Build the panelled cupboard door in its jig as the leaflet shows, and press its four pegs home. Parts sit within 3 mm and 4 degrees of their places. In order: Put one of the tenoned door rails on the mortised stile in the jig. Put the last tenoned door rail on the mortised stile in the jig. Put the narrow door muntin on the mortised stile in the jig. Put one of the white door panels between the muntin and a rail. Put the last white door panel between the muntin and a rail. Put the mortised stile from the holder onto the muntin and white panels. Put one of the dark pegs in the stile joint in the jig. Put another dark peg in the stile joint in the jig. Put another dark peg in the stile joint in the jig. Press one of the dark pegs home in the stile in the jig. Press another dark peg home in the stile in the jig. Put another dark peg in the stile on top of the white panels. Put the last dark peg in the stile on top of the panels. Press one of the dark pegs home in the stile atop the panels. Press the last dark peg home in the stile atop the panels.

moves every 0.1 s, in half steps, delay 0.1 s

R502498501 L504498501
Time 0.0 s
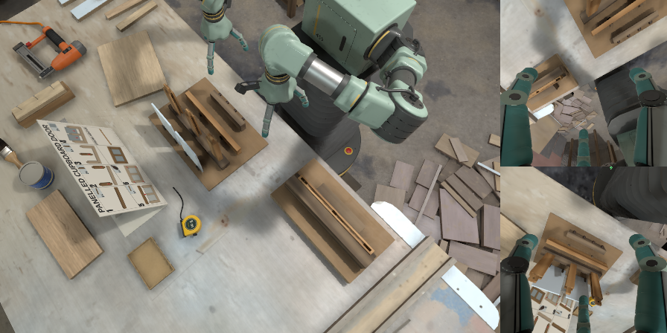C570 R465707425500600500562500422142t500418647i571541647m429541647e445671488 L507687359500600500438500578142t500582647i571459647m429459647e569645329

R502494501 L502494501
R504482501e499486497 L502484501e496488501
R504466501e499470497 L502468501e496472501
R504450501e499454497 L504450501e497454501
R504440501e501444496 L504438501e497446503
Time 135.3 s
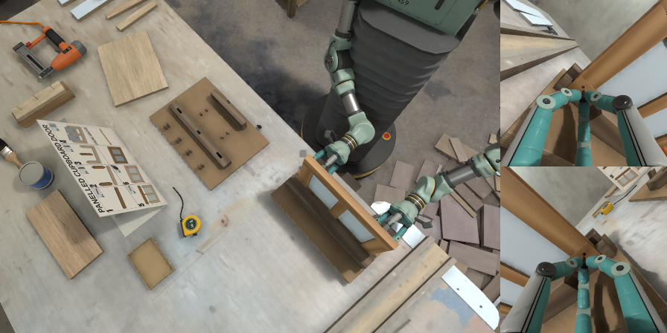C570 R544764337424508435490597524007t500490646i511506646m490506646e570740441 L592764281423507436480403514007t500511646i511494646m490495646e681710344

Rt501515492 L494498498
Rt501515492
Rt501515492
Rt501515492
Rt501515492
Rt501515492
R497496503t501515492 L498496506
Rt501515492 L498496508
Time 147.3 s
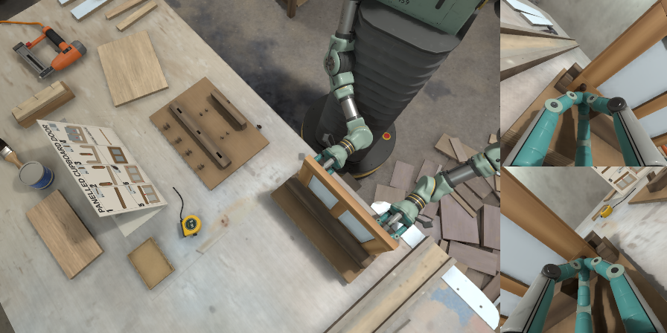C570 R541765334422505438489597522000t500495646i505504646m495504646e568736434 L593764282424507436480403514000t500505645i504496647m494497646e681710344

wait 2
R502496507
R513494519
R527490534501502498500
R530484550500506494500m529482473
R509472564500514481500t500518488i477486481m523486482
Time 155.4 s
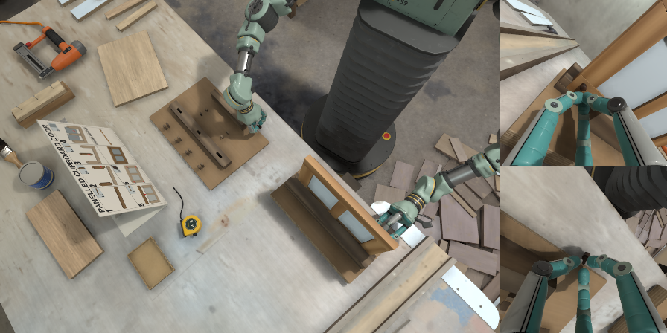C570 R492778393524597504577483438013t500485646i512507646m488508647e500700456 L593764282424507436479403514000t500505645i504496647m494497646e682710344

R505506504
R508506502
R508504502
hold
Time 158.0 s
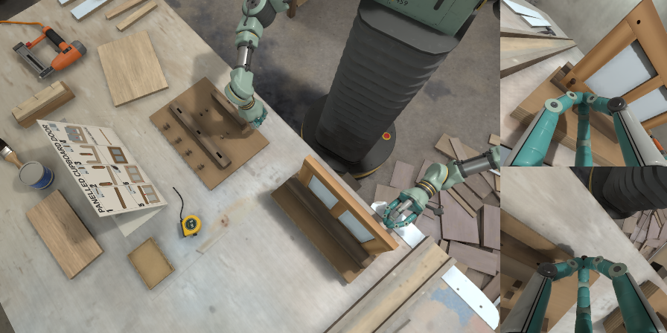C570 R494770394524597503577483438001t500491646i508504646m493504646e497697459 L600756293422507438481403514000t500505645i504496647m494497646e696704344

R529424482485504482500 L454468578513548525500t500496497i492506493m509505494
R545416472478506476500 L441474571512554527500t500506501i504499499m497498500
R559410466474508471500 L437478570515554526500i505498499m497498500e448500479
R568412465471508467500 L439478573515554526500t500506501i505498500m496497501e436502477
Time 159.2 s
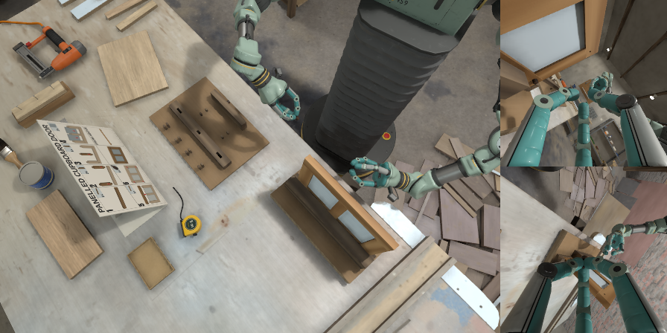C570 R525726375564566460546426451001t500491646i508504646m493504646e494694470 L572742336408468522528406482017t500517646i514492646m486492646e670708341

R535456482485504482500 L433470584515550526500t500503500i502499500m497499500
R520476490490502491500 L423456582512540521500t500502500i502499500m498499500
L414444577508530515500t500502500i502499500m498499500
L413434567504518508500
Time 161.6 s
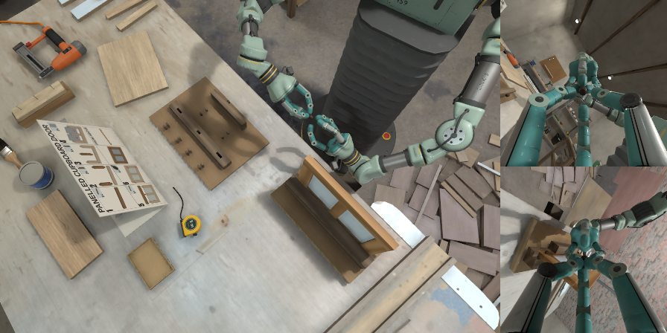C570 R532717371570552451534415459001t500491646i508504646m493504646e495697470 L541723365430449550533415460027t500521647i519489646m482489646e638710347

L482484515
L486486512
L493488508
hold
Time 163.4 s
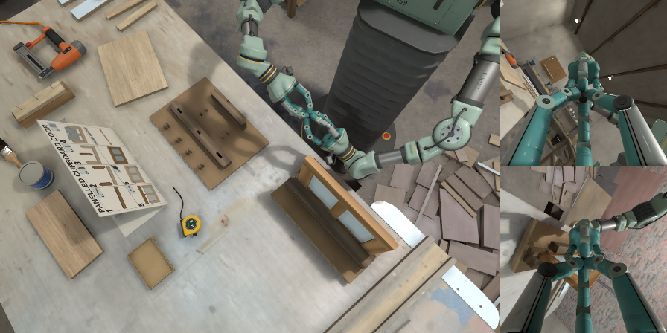C570 R532717371570552451534415459001t500491646i508504646m493504646e495697470 L537721368430449550533415460010t500513647i512493647m490494647e635709348

Lt500488494i486508492m512507492
hold
Lt500490495
Rt500506496i493496496m507496496
Rt500502499i498499499m502499499
Rt500499500i501500500m499500500
Rt500498500i502501500m498501500
Rt500497500i503502500m497502500
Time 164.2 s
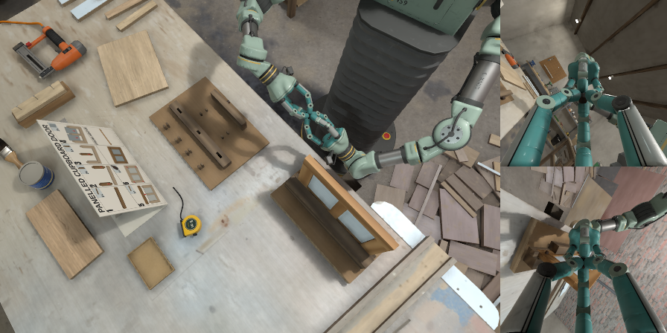C570 R532717371570552451534415459003t500490646i508505646m492504646e495697470 L537720368430449550533415460008t500511646i511493646m490494646e635709348

Rt500496500i503502500m496502500
Rt500492500i506504500m493504500
Rt500494500m494504500
hold
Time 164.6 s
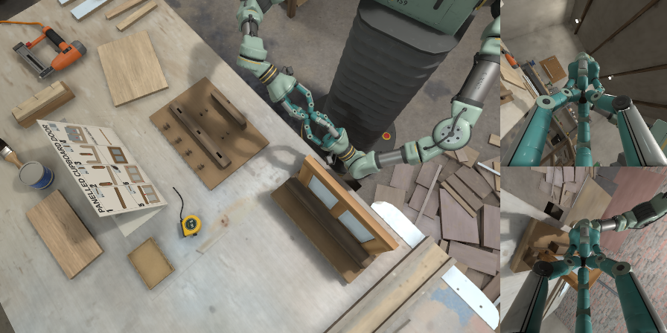C570 R532717371570552450534415459012t500485646i512507646m488506646e495697470 L537721368430449550533415460008t500511646i511493646m490494646e635709348

hold
R501496503 L504496499
R493488510i501501500 L516502495
R479478520 L531506489
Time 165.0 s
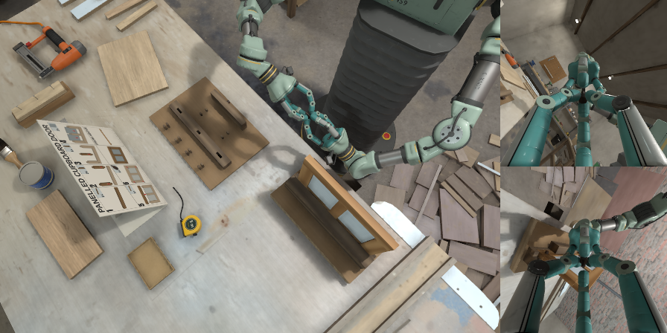C570 R532717371570552451534415459021t500482646i516509646m484509646e495697470 L537720368430449550533415460008t500511646i511493646m490494646e635709348

R465470531499500504500 L543512484500498500500
R456470538499498510500 L547510477501494498500i488509492
R452488544499492529500 L552506462499486496500
R453510548499488548500t500499500 L556500442497476491500
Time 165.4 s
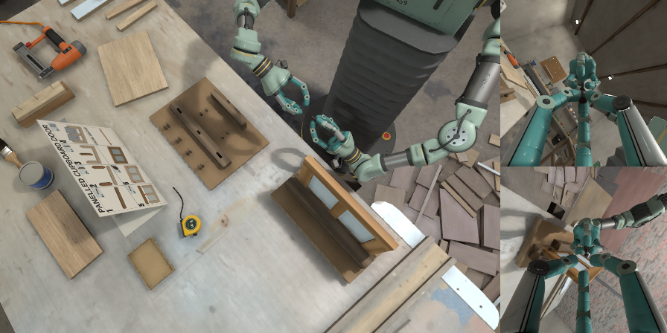C570 R526713376569553450536416460022t500482646i516510646m484509646e493694474 L543723365429449549534415460008t500511646i511493646m490494646e640709346

R457528547499484563500 L561494427497468484500e589468459
R462534547499482569500 L564490418497462482500e599460460
R463538545498482571500 L567492415498458480500
R460540546498482573500i501500500m499501500 L568492413495456482500
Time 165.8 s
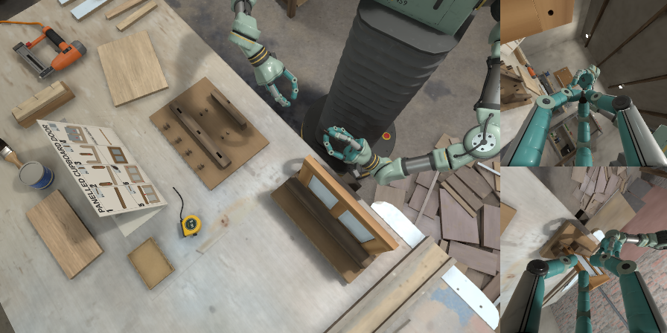C570 R517717384551573455565433465022t500481646i516510646m484509646e490688480 L552723353418456536533411467008t500511646i511493646m490494646e656704339

R459542548498482573500 L567492416496456480500
R457540547498480573500 L566490420495458482500
R457544547498482573500 L565492422496458480500
R460548546498482573500t500499500 L566492420496458480500
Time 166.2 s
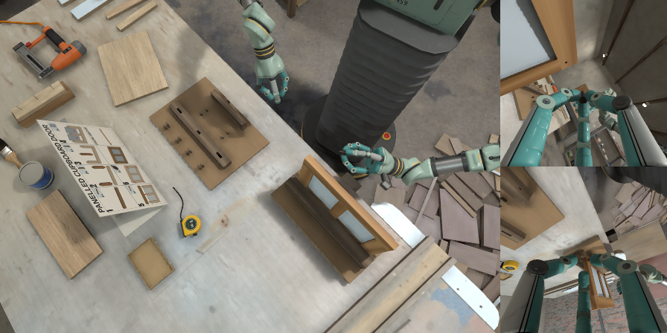C570 R509725393519589458591468475023t500481646i517510646m483510646e490686486 L564722337406468513529407478008t500511646i511493646m490494646e675698336

R459550548498482573500 L566490418496456480500
R461548548498482573500 L567490416495456482500e569470508
R461546550498482573500 L566490418495456482500
R461544550496482572500m499500500 L564490420495458482500
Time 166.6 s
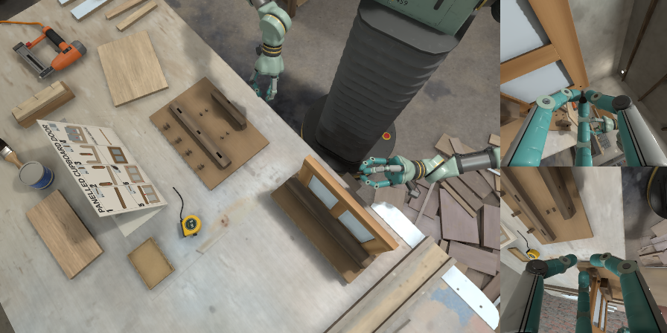C570 R501734400488590458599506485024t500480646i517510646m483510646e492689494 L574721323403478491523404487008t500511646i511493646m490494646e690693337

R459546550496482572500 L561490421496458480500i487509492m511507494
R457548549496482572500 L561488421496456480500
R457548549498482573500 L561488421496456480500
R454548550497482575500t500499500i501501500 L559490420496456480500e522480503
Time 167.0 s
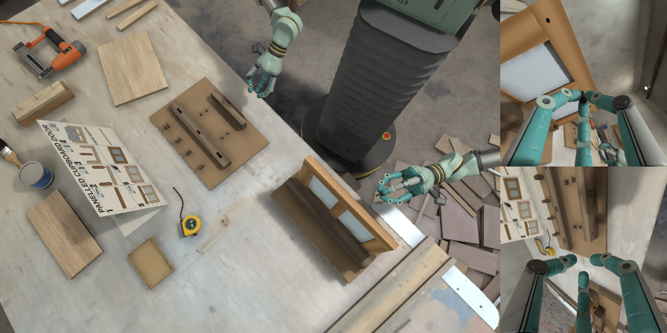C570 R492743409452574452585553496025t500480646i517510646m482510646e496694503 L586720305408490463512401495008t500511646i511493646m490495646e700689339

R454548550497482575500 L548492423497460482500e508478496
R455552549495482574500 L534494427497466484500
R457552549496482572500 L509496438497476489500t500489494m512508492
R457552547496482572500 L487496448
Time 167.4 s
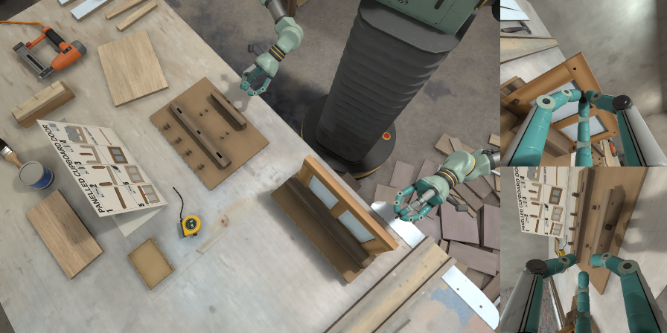C570 R483752418430546445553585503026t500479646i518511646m482510646e501698512 L595719290419499441502400499008t500511646i511493646m490495646e703685339

R457552541496482564500 L471496459
R459556529497484554500 L469496467500498500500t500489495m511507494
R465556510499490535500 L478496483
R470554495500496521500 L490496493
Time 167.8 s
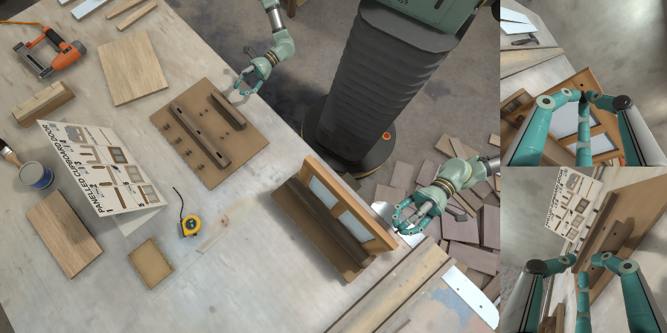C570 R475761425424516437516599506026t500479646i518511646m482510646e506705514 L592719282422501437499400500008t500511646i511493646m490495646e697686337

R479548487 L500498500
R485540487499500502500
R492524493
R497508497
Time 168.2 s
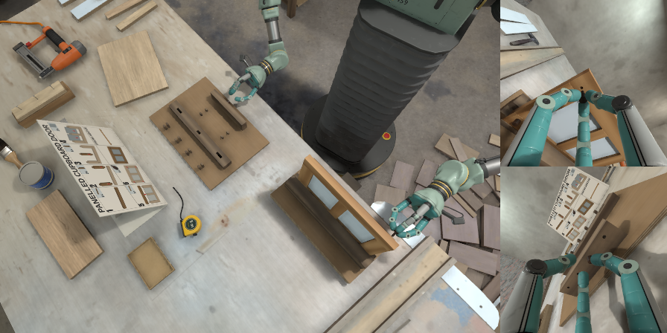C570 R470771424424509435506600506026t500479646i518511646m482510646e509713509 L590719280423501437499400500008t500512647i511493646m490495646e696686336

hold
hold
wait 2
R499496502
L499498502
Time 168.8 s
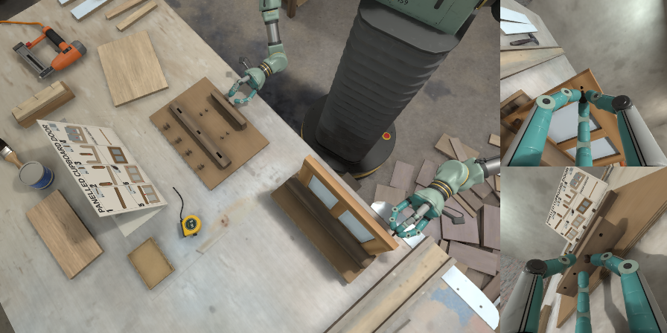C570 R470772423424509435507600506026t500479646i518511646m482510646e509714508 L590719281423501437499400500008t500512647i511493646m490495646e696686336

hold
R499498502
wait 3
R496504494
R490508486
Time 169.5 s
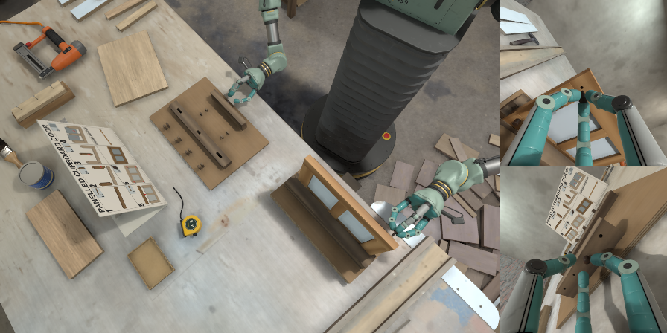C570 R469772423424509435507600506026t500479646i518511646m482510646e509714508 L590719281423501437499400500008t500512647i511493646m490495646e696686336

R485510482
R484508484
R487504489
R488500492
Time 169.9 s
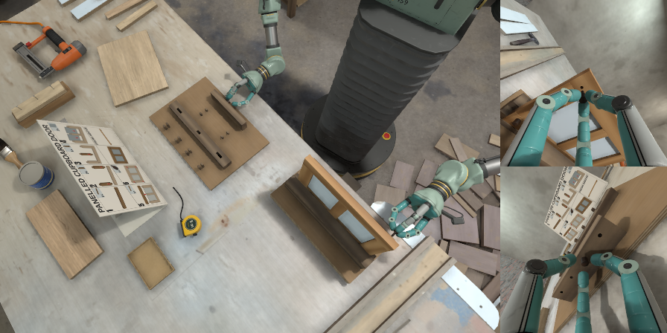C570 R467774421424509435507600506026t500479646i518511646m482510646e510715505 L590720280423501437499400500008t500512647i511493646m490495646e696686336

R493500496
hold
hold
hold
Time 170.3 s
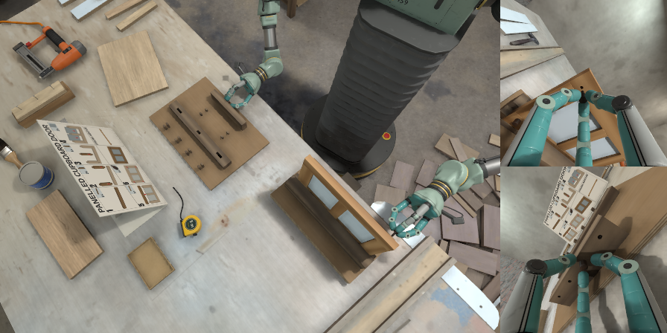C570 R465775419424509435507600506026t500479646i518511646m482510646e509716503 L590719281423501437499400500008t500512647i511493646m490495646e696686336

Rt500504500i496498500m504498500
hold
Rt500504500m504498500
Rt500504500i496498500m504498500
Rt500504500i496498500m504498500
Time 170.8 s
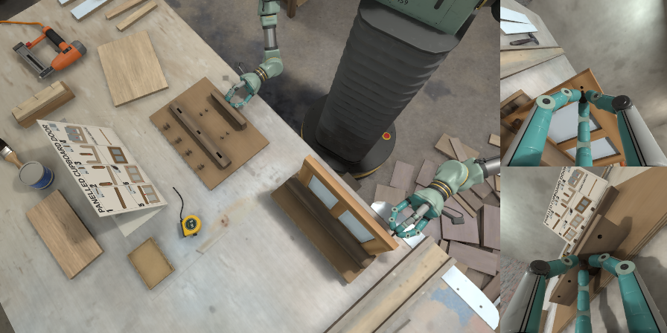C570 R465775419424509435507600506018t500483646i515509646m486508646e509716503 L590719281423501437499400500008t500512647i511493646m490495646e696686336

Rt500504500i496498500m504498500
Rt500504500i496497500m504498500
Rt500499500i496497500m504497500
Rt500505497i494496496m507496496
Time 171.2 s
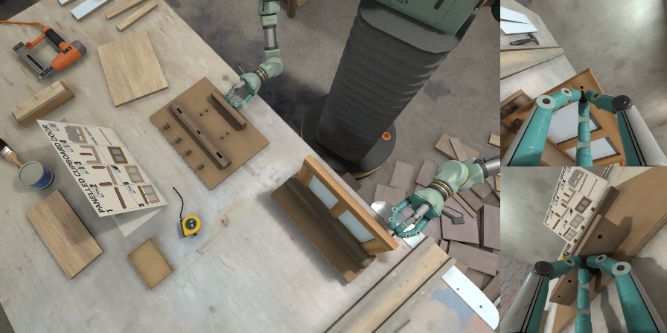C570 R465774419424509435507600506011t500486647i512507647m489506647e509716503 L590719281423501437499400500008t500512647i511493646m490495646e696686336

Rt500511494i487493491m513493491
Rt500516492i482490487m518490487
Ri483491489m517491489
hold
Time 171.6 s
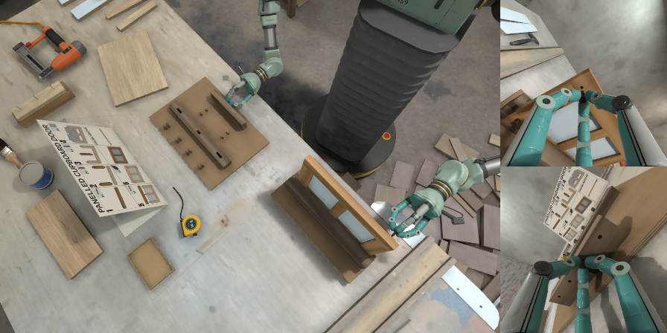C570 R465774419424509435507600506008t500486646i510505645m491505646e509716503 L590719281423501437499400500008t500512647i511493646m490495646e696686336

Lt501489494i488509493m511508493
hold
R503498503
R505498504
R508500507
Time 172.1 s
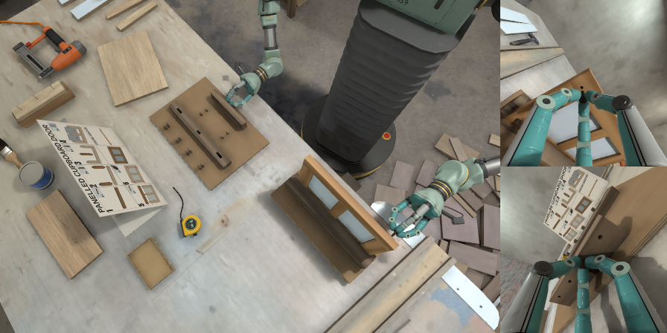C570 R465774419424509435507600506008t500486646i510505645m491505646e509716503 L590719281423501437499400500008t500511646i512493646m490495646e696686336

R512500508
R513498511
R515498513
R518498516
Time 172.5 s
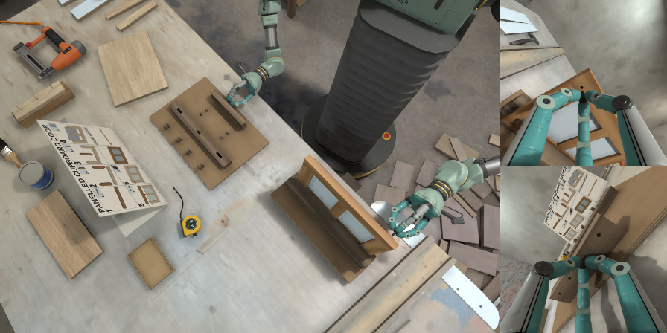C570 R467775420424509435507600506008t500487646i510505645m490505646e510716504 L590719281423501437499400500008t500511646i512493646m490495646e696686336

R519498519
R519496519
R517490518
R516486516
